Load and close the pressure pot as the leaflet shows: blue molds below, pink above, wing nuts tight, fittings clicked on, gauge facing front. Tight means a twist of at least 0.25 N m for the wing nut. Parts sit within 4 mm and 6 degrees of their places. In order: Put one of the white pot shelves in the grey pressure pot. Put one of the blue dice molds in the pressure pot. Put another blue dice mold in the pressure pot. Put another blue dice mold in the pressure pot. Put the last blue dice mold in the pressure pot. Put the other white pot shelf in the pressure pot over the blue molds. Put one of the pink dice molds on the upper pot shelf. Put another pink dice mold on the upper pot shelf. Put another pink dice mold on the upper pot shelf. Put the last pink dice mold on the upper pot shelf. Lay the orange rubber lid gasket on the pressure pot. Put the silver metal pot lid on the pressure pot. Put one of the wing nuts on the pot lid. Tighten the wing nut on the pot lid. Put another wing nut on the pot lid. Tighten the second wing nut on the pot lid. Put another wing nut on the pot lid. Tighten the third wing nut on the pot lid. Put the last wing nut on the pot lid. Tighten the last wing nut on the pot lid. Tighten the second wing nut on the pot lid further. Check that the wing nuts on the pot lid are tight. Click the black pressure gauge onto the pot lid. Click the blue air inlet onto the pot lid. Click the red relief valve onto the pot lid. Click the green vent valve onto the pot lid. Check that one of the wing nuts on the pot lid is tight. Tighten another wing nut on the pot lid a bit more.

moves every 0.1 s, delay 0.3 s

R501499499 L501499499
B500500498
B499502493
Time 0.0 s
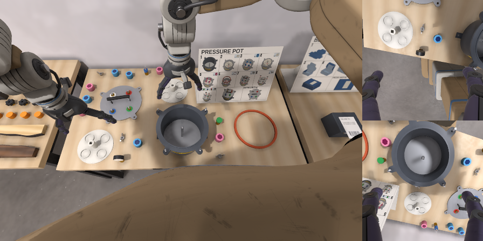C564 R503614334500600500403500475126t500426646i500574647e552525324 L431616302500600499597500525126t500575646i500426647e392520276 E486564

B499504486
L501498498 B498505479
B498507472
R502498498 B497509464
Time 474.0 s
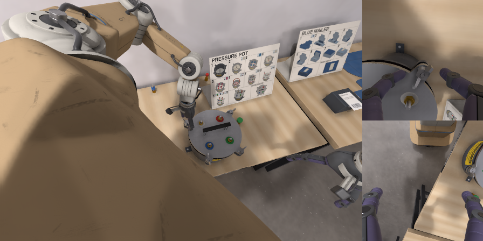C560 R596616270500600500443500582126t500426646i500574647e605534220 L510659341500600500462500592048t500532646i500468646e470559361 E555560

L500498498501502500500t500496499i500505499
L500498498501508500500t500486495i500520493
L500499499500516499500t500496499i500505499
L500499499500525500500t500486495i500519492
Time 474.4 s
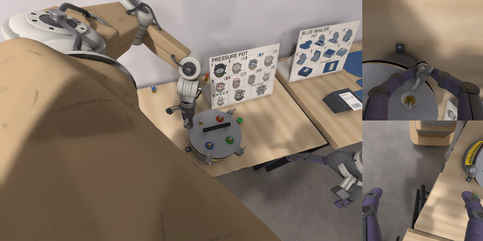C560 R596616270500600500443500582126t500426646i500574647e605534220 L510659341500600500463500593022t500519646i500480646e470559361 E555560

L500498499500533500500t500476489i500533482
L500498498500536500500t500474486i500537478
L499498498500536500500t500477489i500532482
L499498498500536500500t500484493i500524489
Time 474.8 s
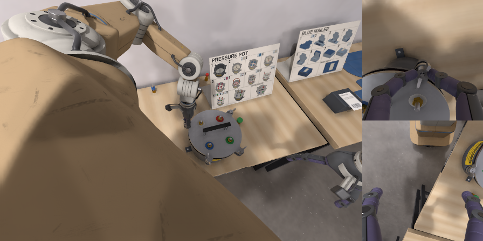C560 R596616270500600500443500582126t500426646i500574647e605534220 L510660341500600500498500600013t500515645i500485645e471558362 E555560

L499498498500536500500t500490496i500515494e506495501
L499498498500537500500t500494498i500510497e507494501
L499498498500536500500i500509497
L500499499500536500500t500494498i500508498
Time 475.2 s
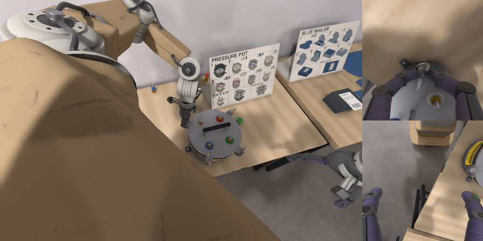C560 R596616269500600500443500582126t500426646i500574647e605534220 L510659341501600500550500587013t500515645i500485645e472557362 E555560

L500499499500536500500i500507498
L500498498500536500500t500493497i500509497
L500499498501535500500t500495498i500507497
L500499498500529500500
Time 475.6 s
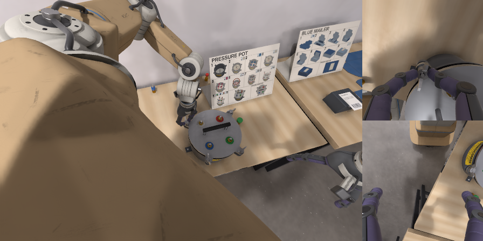C560 R596616269500600500443500582126t500426646i500574647e605534220 L510659341500600499584500554014t500515645i500485646e473556362 E555560

L500498498500521500500t500493498i500509497
L499498498500511500500t500492497i500512496
Lt500490497i500514495
Lt500490496
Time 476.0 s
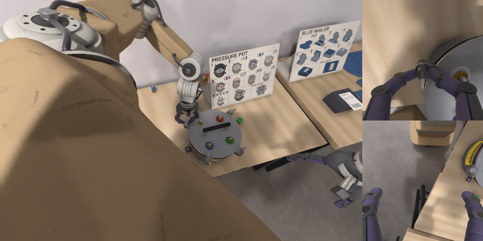C560 R596616269500600500443500582126t500426646i500574647e605534220 L510659341500600499600500508016t500516646i500484646e474554362 E555560

Lt500489496i500515494
L499498498500501500500t500488495i500516493
L499498498500507500500
L499498498500514500500t500489495i500515494
L500498498500522500500e506496500
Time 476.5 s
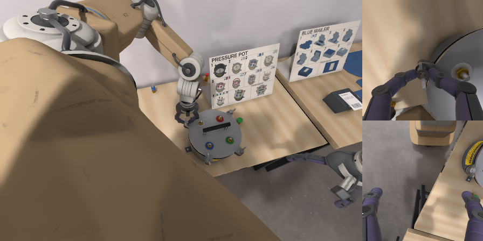C560 R596616269500600500443500582126t500426646i500574647e605534220 L510659341500600499600500504015t500516646i500485646e474554362 E555560

L500498499501529500500e507495500
L500498499501531500500t500491497i500512496e506495501
L500498499500532500500t500495498i500507497
L500498499500532500500t500494498i500509497
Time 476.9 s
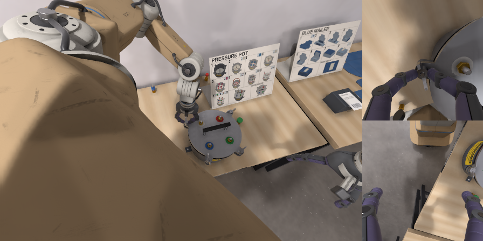C560 R596616269500600500443500582126t500426646i500574647e605534220 L510660341500600499599500484014t500515645i500485645e475554362 E555560

L499498499500531500500t500492497i500511496
L499498499500526500500t500490496i500515494
L498499498500519500500t500488495i500517493
L498499498500510500500
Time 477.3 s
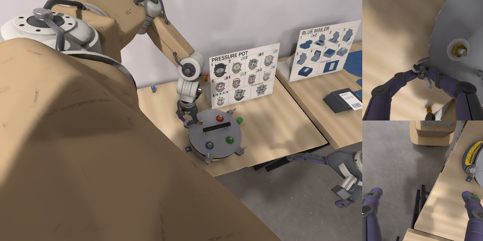C560 R596615270500600500443500582126t500426646i500574647e605533220 L510659341500600500578500437015t500516646i500484646e477551363 E555560

Li500515494
hold
hold
L500498499500506500500
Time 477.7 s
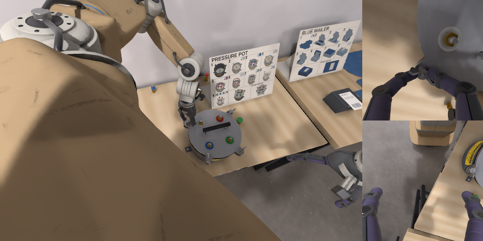C560 R596615270500600500443500582126t500426646i500574647e605533220 L510659341500600500561500421014t500516646i500485645e477551363 E555560

L500498499500512500500e499503499
L500498499500514500500t500489496i500513495e499504499
L499499499500513500500
L499498499501508500500
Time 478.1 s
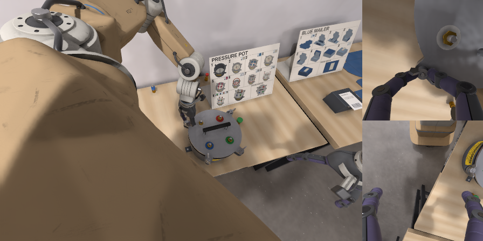C560 R596615270500600500443500582126t500426646i500574647e605533220 L510659341499600499554500416013t500515645i500485645e477551363 E555560

hold
Lt500490496i500512495
Lt500491496
L500499499500501500500i500511496
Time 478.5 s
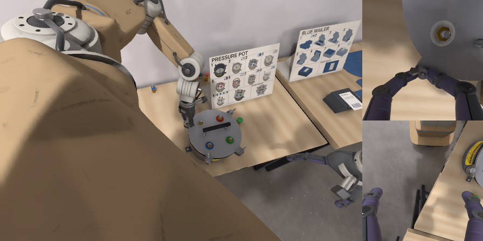C560 R596615270500600500443500582126t500426646i500574647e605533220 L510659341499600500543500410013t500515646i500486645e477552363 E555560

L499499499500506500500
L499498498500512500500
L499498498500514500500t500489496i500513495
L499499498500514500500
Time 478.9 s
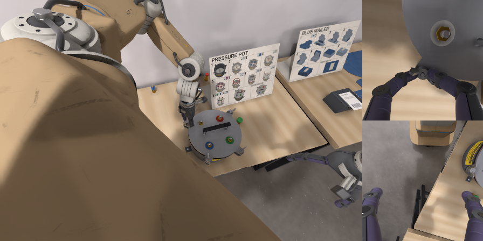C560 R596615270500600500443500582126t500426646i500574647e605533220 L510659341499600500540500409013t500515645i500486645e477552363 E555560

L499499498500509500500
hold
hold
L499499499500507500500
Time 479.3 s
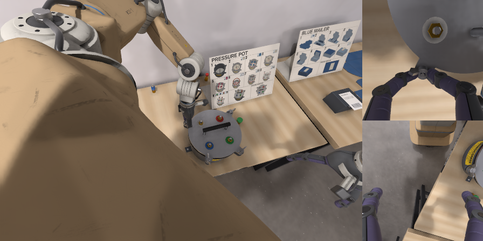C560 R596615270500600500443500582126t500426646i500574647e605533220 L510659341499600500524500403013t500515645i500486645e477551363 E555560

L499499499500513500500t500491497i500511496
L499499499500514500500
L499499498500514500500
L499499498500509500500
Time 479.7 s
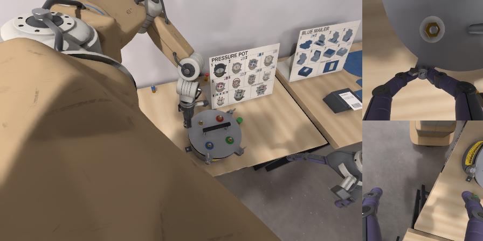C560 R596615270500600500443500582126t500426646i500574647e605533220 L510659341500600500518500402013t500515645i500486645e477551363 E555560

Lt500492496i500510496
Lt500493497i500509497
hold
L499499499500502500500t500491497i500511496
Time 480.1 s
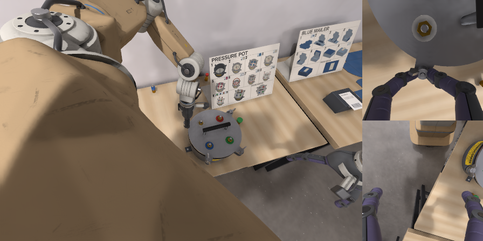C560 R596615270500600500443500582126t500426646i500574647e604533220 L510659341500600500504500400013t500515646i500485645e477551363 E555560

L499499499500506500500t500491496i500512495
L499499499501509500500
L499499499501511500500i500511496
L499499498500511500500t500490496i500512495
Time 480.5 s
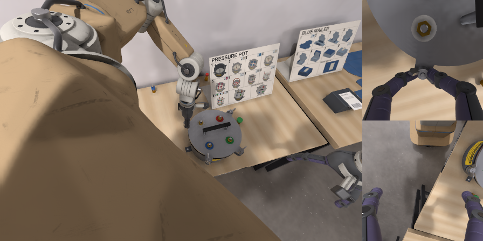C560 R596615270500600500443500582126t500426646i500574647e605533220 L510659341500600500501500400013t500515645i500485645e477550363 E555560

L499499498500508500500t500489495i500514494
Lt500488495i500515494
Li500516494
Lt500487495i500517493
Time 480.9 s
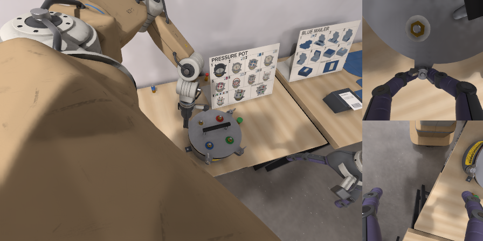C560 R596615270500600500443500582126t500426646i500574647e604533220 L510659341500600500488500401013t500515645i500485645e478550363 E555560

Lt500490496i500513495
Lt500497499i500505499
Lt500501500i500499500
Lt500504500i500497500
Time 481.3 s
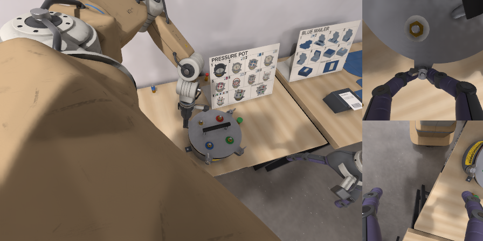C560 R596615270500600500443500582126t500426646i500574647e604533220 L510659341500600500488500401013t500514645i500485645e478550363 E555560

Lt500505500i500495500
Lt500514501i500486501
L500498499t500515501i500485501
L500498499t500513500i500486500
L500498499500500500500t500504500i500496500
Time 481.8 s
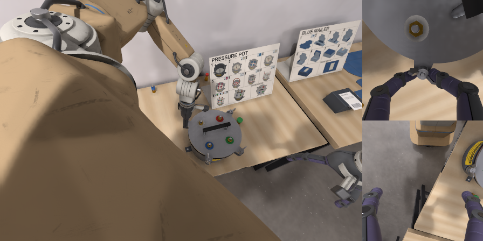C560 R596615270500600500443500582126t500426646i500574647e605533220 L510659341500600500487500401021t500520645i500482645e478550363 E555560

Lt500498500i500501500
hold
hold
Lt500499500
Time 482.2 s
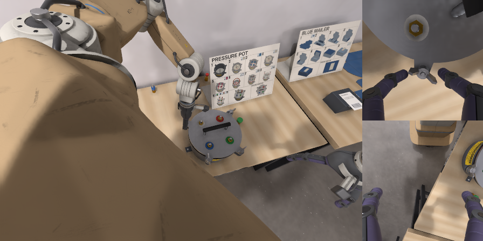C560 R596615270500600500443500582126t500426646i500574647e605533220 L510659341499600500487500401048t500533646i500468646e478550363 E555560

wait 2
L500497498500495500500t500508500i500492500
L500495498500488500500
L500494498500472500500
L500495499500456500500
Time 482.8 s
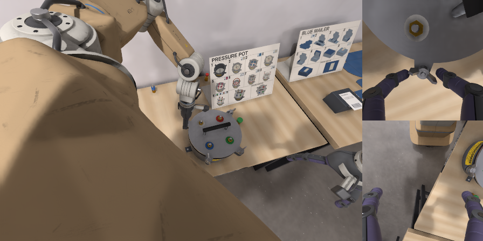C560 R596615270500600500443500582126t500426646i500574647e605533220 L510659341499600500488500401043t500530646i500471646e478550363 E555560

L500496499500448500500e498503500
L499498498500447500500e499503499
L499498498501446500500
L500498499501445500500
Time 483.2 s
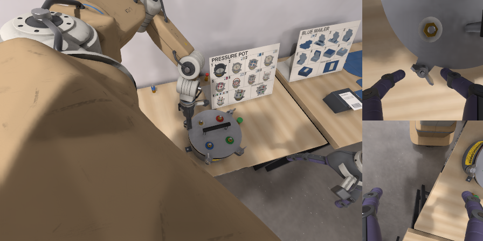C560 R596615270500600500443500582126t500426646i500574647e605534220 L510658341500600499536500407058t500538646i500463646e476551363 E555560

L499499499500447500500
L500499499500446500500
L500499499500446500500
L499498498500447500500
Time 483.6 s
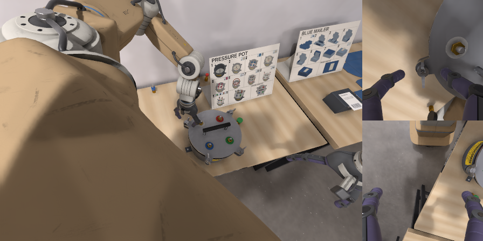C560 R596616270500600500443500582126t500426646i500574647e605534220 L510658341500600500592500461058t500538646i500463646e474553363 E555560

L499498498500447500500e499503500
L500499498500447500500e501503499
L500500498500446500500e500505499
L500500499501445500500
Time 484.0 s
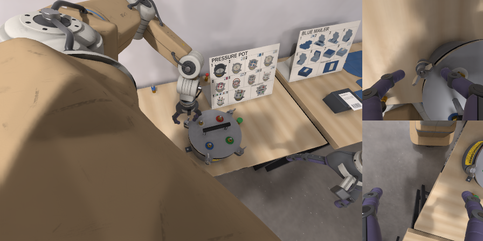C560 R596616270500600500443500582126t500426646i500574647e605534220 L510658341500600499592500540058t500538646i500463646e472556362 E555560

L500501498500446500500
L500501498500449500500
L500502499500458500500
L500501499500470500500
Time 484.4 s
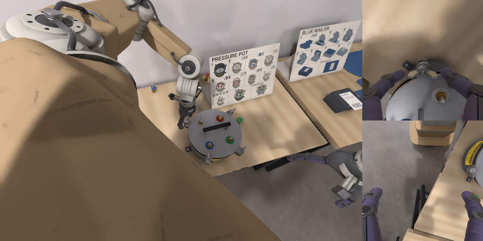C560 R596615270500600500443500582126t500426646i500574647e605533220 L510658341501600500535500594058t500538646i500463646e471557362 E555560

L500500499500484500500
hold
L500498498500499500500
hold
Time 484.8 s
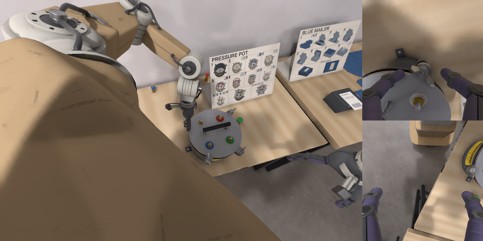C560 R596615270500600500443500582126t500426646i500574647e605533220 L510659341501600500483500599058t500538646i500463646e470559361 E555560

hold
L499499499501501500500t500494500i500506500
Lt500488500i500512500
L500499499500501500500t500488500
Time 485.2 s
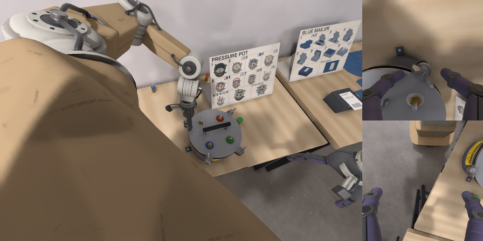C560 R596615270500600500443500582126t500426646i500574647e605533220 L510659341500600500478500598058t500538646i500463646e470559361 E555560

L500499499500501500500t500488500i500511500
L500499499500501500500t500488500i500511500
L499498499500502500500t500495500i500511500
L499498499500505500500t500495500i500506500
